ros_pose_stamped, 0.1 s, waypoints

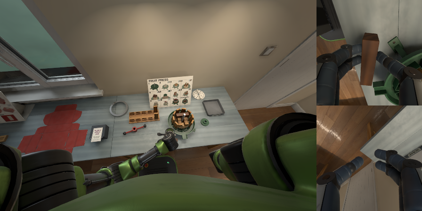R 149 -701 314, 14 -11 -98, 64 77 0, 19, tips 0 -19 145, 12 18 146, -12 18 146. L 294 -107 103, 2 0 -100, 97 -25 1, 20, tips 0 19 144, 12 -18 147, -12 -18 146. Base. Head -6 59. Camera 99 -9 950, 51 -5 -86, -10 -99 0
right_pose: {position: {x: 0.1493, y: -0.7009, z: 0.3135}, orientation: {x: 0.341, y: 0.936, z: -0.030, w: 0.083}}
right_gripper: {position: 0.0191}
right_thumb: {thumb_x: 0.0000, thumb_y: -0.0187, thumb_z: 0.1452}
right_index: {index_x: 0.0115, index_y: 0.0175, index_z: 0.1461}
right_middle: {middle_x: -0.0115, middle_y: 0.0176, middle_z: 0.1462}
left_pose: {position: {x: 0.2941, y: -0.1067, z: 0.1031}, orientation: {x: 0.789, y: 0.614, z: 0.006, w: 0.005}}
left_gripper: {position: 0.0198}
left_thumb: {thumb_x: 0.0000, thumb_y: 0.0186, thumb_z: 0.1443}
left_index: {index_x: 0.0115, index_y: -0.0182, index_z: 0.1466}
left_middle: {middle_x: -0.0115, middle_y: -0.0184, middle_z: 0.1464}
base: {forward: 0.0000, left: 0.0000, turn_left: 0.000}
head: {pan: -0.101, tilt: 1.029}

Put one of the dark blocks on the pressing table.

right_pose: {position: {x: 0.1495, y: -0.7012, z: 0.3131}, orientation: {x: 0.341, y: 0.936, z: -0.030, w: 0.083}}
right_gripper: {position: 0.0186}
right_thumb: {thumb_x: 0.0000, thumb_y: -0.0183, thumb_z: 0.1451}
right_index: {index_x: 0.0115, index_y: 0.0176, index_z: 0.1461}
right_middle: {middle_x: -0.0115, middle_y: 0.0164, middle_z: 0.1460}
left_pose: {position: {x: 0.2941, y: -0.1051, z: 0.0505}, orientation: {x: 0.789, y: 0.614, z: 0.004, w: 0.006}}
left_gripper: {position: 0.0051}
left_thumb: {thumb_x: 0.0000, thumb_y: -0.0043, thumb_z: 0.1340}
left_index: {index_x: 0.0115, index_y: 0.0013, index_z: 0.1387}
left_middle: {middle_x: -0.0115, middle_y: 0.0007, middle_z: 0.1385}
base: {forward: -0.0001, left: -0.0002, turn_left: 0.000}
head: {pan: -0.104, tilt: 1.030}
